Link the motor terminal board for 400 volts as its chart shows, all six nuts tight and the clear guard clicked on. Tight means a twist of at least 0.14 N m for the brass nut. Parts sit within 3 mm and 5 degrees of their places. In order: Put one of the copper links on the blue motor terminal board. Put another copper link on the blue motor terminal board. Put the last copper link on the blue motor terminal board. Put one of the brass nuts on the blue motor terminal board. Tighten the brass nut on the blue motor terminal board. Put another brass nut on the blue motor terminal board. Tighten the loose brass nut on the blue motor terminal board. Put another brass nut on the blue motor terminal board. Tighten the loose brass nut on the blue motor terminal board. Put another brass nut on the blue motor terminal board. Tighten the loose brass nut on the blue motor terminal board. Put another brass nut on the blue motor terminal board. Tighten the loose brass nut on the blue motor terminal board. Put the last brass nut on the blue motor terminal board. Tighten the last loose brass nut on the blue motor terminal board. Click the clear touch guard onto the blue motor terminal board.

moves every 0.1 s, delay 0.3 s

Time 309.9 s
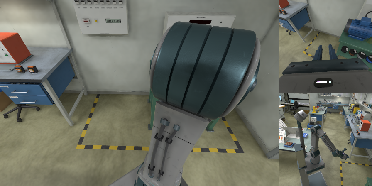C543 R531607394462554575589500546021e518525283

B573502523
B571502523
B568502522
B566501521
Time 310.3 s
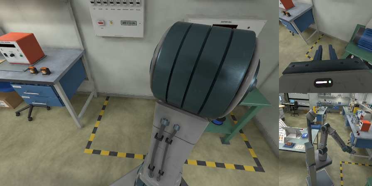C543 R531607393462554575589500546021e516525287

B563501520
B560501520
B556501520
B552501518
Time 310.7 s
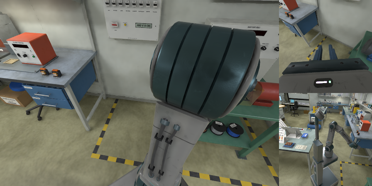C543 R531607394462554575589500546021e518525284

B547501516
B543501514
B539501512
B534501510
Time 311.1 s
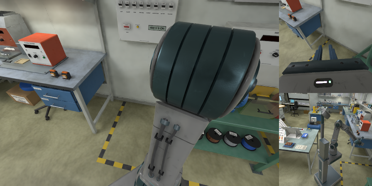C543 R531607394462554575589500546021e517525285

B528501508
B522500506
B517500505
B511500504
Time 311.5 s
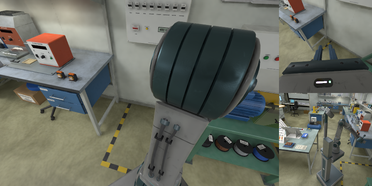C543 R531607393462554575589500546021e517525285

B506500504
hold
hold
B500500500
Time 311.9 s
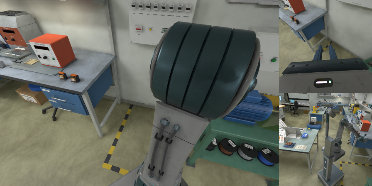C543 R531607393462554575589500546021e516525286

B501500501
B502500505
B504500510
B505500516
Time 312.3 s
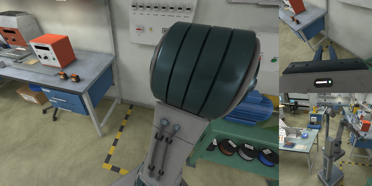C543 R531607394462554575589500546021e516525287

B507500521
B509500526
R499500500 B512500530
B513500534
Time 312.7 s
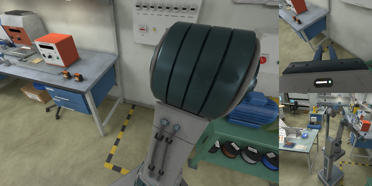C543 R531607394462554575589500546021e516525287

B514501539
B516501544
B518501547
R499500501 B519501550
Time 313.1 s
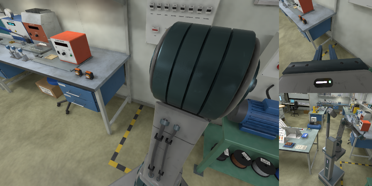C543 R531607393462554575589500546021e516525286

B521501555
B522501560
B524501563
B525502567
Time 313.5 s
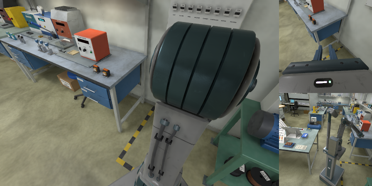C543 R531607394462554575589500546021e517525286

B526502570
R499500500 B526502572
B528502573
B529502577
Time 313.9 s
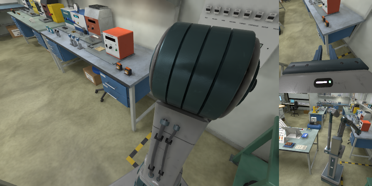C543 R531607394462554575589500546021e517525286

B530502580
B530503583
B531503584
B531503584
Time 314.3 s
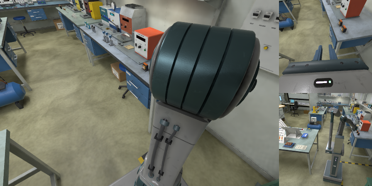C543 R531607394462554575589500546021e517525285

B532503584
B532503586
R499500500 B532503586
B532503586
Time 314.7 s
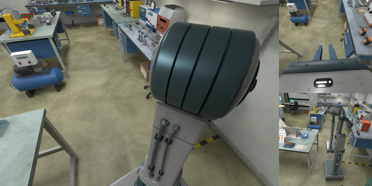C543 R531607394462554575589500546021e515525287

B532503587
B532503587
B532503586
B532503584
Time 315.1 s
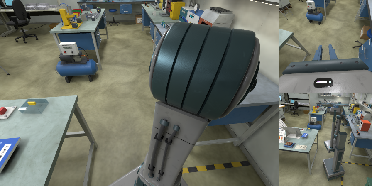C543 R530607394462554575589500546021e517525285

B531503583
B530503582
B529503580
B529503577
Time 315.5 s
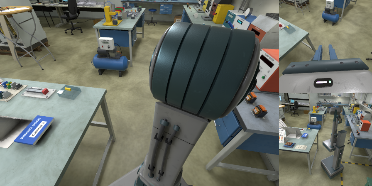C543 R530607394462554575589500546021e517525285

B528503574
B527503572
B526503569
B525503565
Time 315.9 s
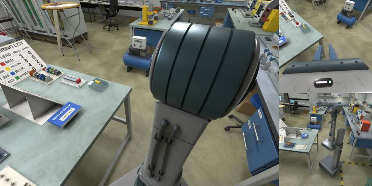C543 R530607394462554575589500546021e517525285

R501500500 B524503561
B522502557
B521502552
B519502549
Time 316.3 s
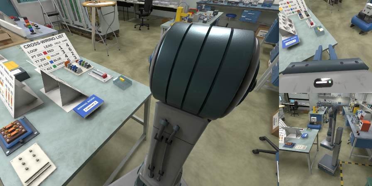C543 R531607394462554575589500546021e516525287

B518502547
B516502542
B515502537
B513502533
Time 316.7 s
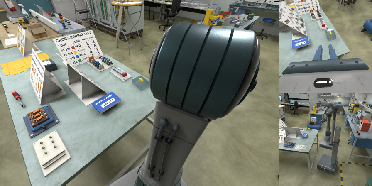C543 R531607394462554575589500546021e517525286

B511502529
B509502524
R501500499 B507501520
B506501516
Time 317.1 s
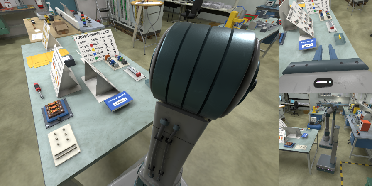C543 R531607394462554575589500546021e516525286

R501500500 B504501513
B502501509
hold
hold
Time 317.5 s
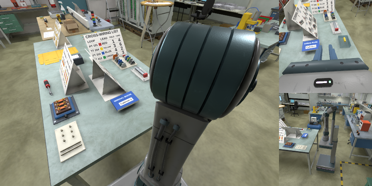C543 R531607393462554575589500546021e516525287

hold
hold
hold
hold
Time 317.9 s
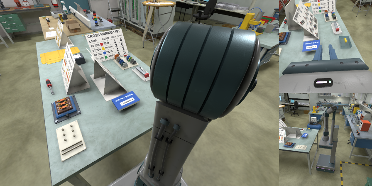C543 R531607394462554575589500546021e516525287

hold
B500500500
hold
R502502500500499497500
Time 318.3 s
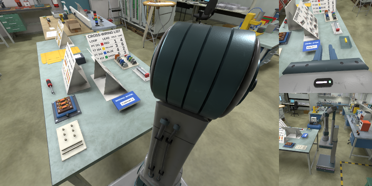C543 R531607394462554575589500546021e516525287

R504505500500497494500
R506509500500495490500
R509512501500493486500
R513514501499490482500
R516516501499488478500
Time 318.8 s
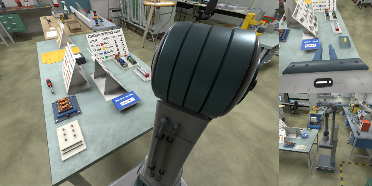C543 R532608394463556574587494548021e516525287

R520518501500486474500
R524519502500483471500
R528519503499480468500
R533519505499477466500
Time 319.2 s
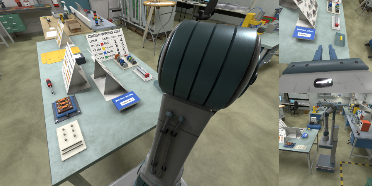C543 R539616394471568567570468564021e519526291

R536517506499475463500
R540515509499472460500
R542511513498469458500
R544507516497466457500
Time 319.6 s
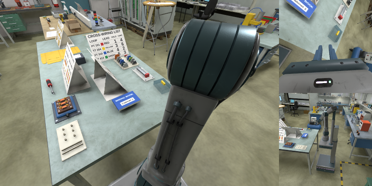C543 R551623395484579559530447579021e523526296

R544503520497464455500
R543499525496462454500
R541495530496461453500
R537492535495459452500
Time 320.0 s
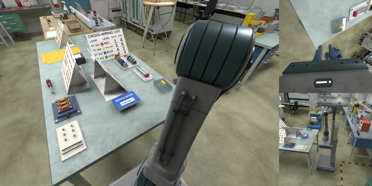C543 R569627401508584554456454577021e528529303

R531489538494458450500
R523486541494457450500
R515486544494457450500
R508486544494458450500
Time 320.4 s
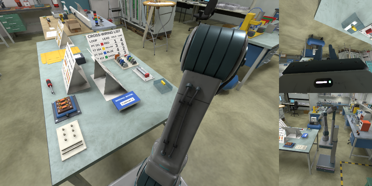C543 R586625414530574560406510533021e533532312

R498488544494458450500
R490490543494458451500
R485494540495459453500
R478498536496460454500
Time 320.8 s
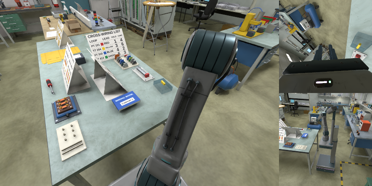C543 R592620433534557575438573473021e537537322

R473503531497461456500e505514519
R470507526498462459500e507514517
R470510521499463461500e506514516
R469513516500465464500e504513515
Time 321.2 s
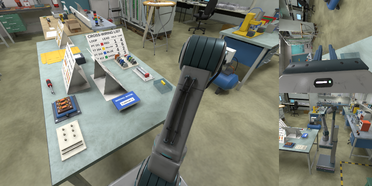C543 R584618449518545588522585452021e539543331

R469516511500467467500e503513514
R472518506500470471500e503512513
R475518503501472474500
R478517501501474477500
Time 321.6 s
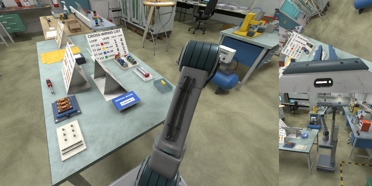C543 R571623458493543590582554481021e542549338

R481517499501477481500
R484515497501481484500
R487513497501484487500
R490510497500487490500
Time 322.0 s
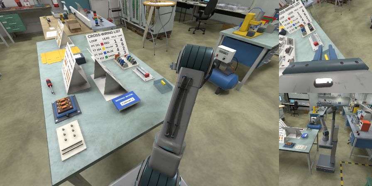C543 R561631459474549583596519519021e542554343

R494508498500491494500
R496504499500495497500
R499502499
R499500499500500499500
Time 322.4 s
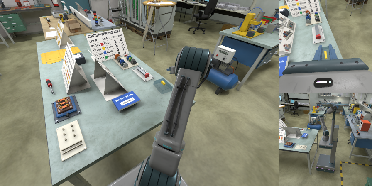C543 R555636458465554577592502540021e542556346

hold
hold
R499510499500499501519
R498521498
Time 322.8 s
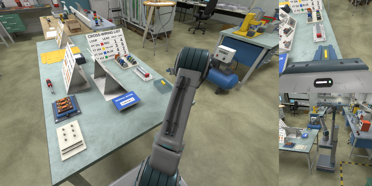C543 R555637458464554576590500543021e542557346

R498532499499500501500e511514508
R498538500
R500541500
R500540500
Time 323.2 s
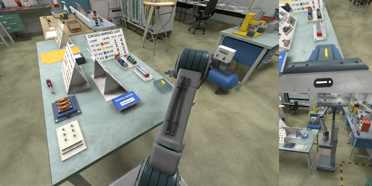C543 R554645457463554576590501543040e545560348

R500531500
R500520500
R500509499
hold
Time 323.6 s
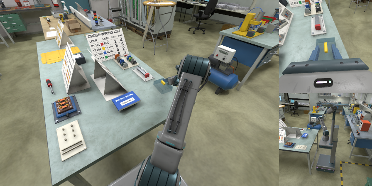C543 R554660457463554575590501543040e548567352

R500500500
hold
hold
R498503503
R496506507
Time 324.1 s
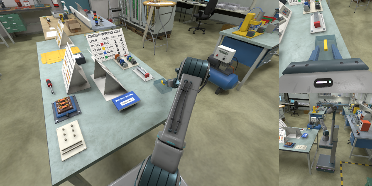C543 R554663457463554576590501543040e549570354

R493511512
R492515515
R492515515
R493512513
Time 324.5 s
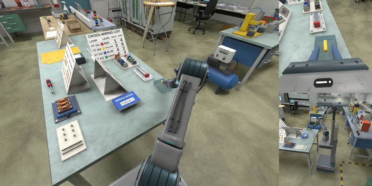C543 R553665459463554575590501543040e549572355

R495508509
R497505505
hold
R500500501
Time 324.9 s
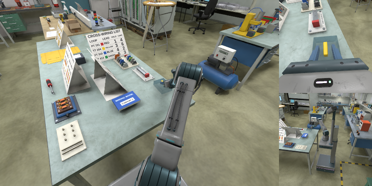C543 R550671465463554575590501543040e548578360

R500499500500500500460
hold
hold
hold
